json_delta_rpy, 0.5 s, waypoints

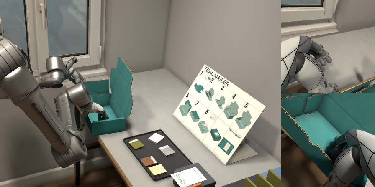R 501 38 763, -11 8 -99, 99 14 -10, 89, tips 9 -5 134, 25 107 135, 6 93 134, -11 108 132. L 571 258 843, 60 -32 -74, -29 -94 17, 52, tips 13 -17 134, 25 -85 136, 7 -86 135, -11 -87 132. Base. Camera -145 -1275 1775, 50 71 -50, 84 -53 8

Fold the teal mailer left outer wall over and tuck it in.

{"right": {"position": {"x": -4.1, "y": -3.1, "z": -10.7}, "rotation": {"roll": 0.0, "pitch": 2.3, "yaw": -0.3}, "grip": 0.97, "thumb": {"thumb_x": 0.5, "thumb_y": 0.8, "thumb_z": 0.1}, "middle": {"middle_x": 0.1, "middle_y": 24.2, "middle_z": 1.3}, "ring": {"ring_x": -0.1, "ring_y": -0.7, "ring_z": 0.2}}, "left": {"position": {"x": 4.2, "y": -8.9, "z": 0.8}, "rotation": {"roll": -1.2, "pitch": 1.3, "yaw": -0.5}, "grip": 0.45, "thumb": {"thumb_x": 0.5, "thumb_y": -3.5, "thumb_z": -0.1}, "index": {"index_x": 0.0, "index_y": 4.5, "index_z": 0.0}, "middle": {"middle_x": 0.0, "middle_y": 4.0, "middle_z": 0.0}, "ring": {"ring_x": 0.0, "ring_y": 4.0, "ring_z": 0.0}}, "base": {"forward": -0.2, "left": -0.6, "turn_left": 0.0}}
